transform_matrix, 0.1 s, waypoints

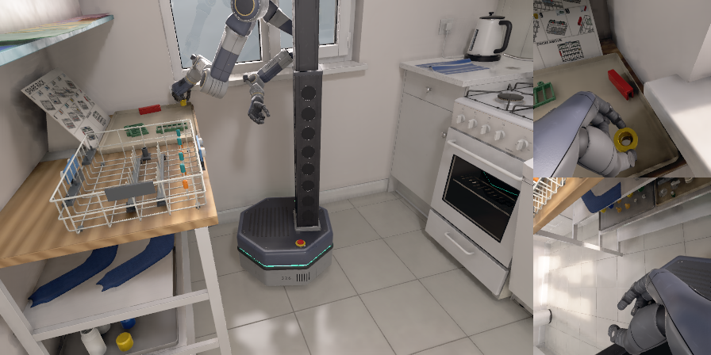R 69 -4 828, -60 77 -22, 67 33 -67, 12, tips 15 27 124, 15 66 125, 7 43 74, -10 41 66, -21 39 60. L 477 -185 884, 14 -50 -86, -96 -26 0, 18, tips 15 -24 124, 15 -70 125, 6 -45 64, -10 -42 58, -22 -41 52. Base. Camera -1 1399 1328, 5 -87 -50, -100 -2 -6
right matrix: 0.440 0.669 -0.599 0.069 0.548 0.329 0.769 -0.004 0.711 -0.667 -0.222 0.828; gripper: 0.012; thumb: 0.015 0.027 0.124; index: 0.015 0.066 0.125; middle: 0.007 0.043 0.074; ring: -0.010 0.041 0.066; little: -0.021 0.039 0.060
left matrix: 0.225 -0.965 0.135 0.477 -0.827 -0.263 -0.497 -0.185 0.515 0.000 -0.857 0.884; gripper: 0.018; thumb: 0.015 -0.024 0.124; index: 0.015 -0.070 0.125; middle: 0.006 -0.045 0.064; ring: -0.010 -0.042 0.058; little: -0.022 -0.041 0.052
base: 0.000 0.000 0.000

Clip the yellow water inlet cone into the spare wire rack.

right matrix: 0.432 0.670 -0.603 0.069 0.555 0.330 0.764 -0.004 0.711 -0.665 -0.229 0.828; thumb: 0.015 0.027 0.125; index: 0.015 0.065 0.125
left matrix: 0.229 -0.964 0.133 0.477 -0.834 -0.265 -0.484 -0.180 0.502 0.000 -0.865 0.887; gripper: 0.004; thumb: 0.016 -0.032 0.123; index: 0.016 -0.064 0.123; little: -0.021 -0.040 0.053
base: 0.000 0.001 0.000
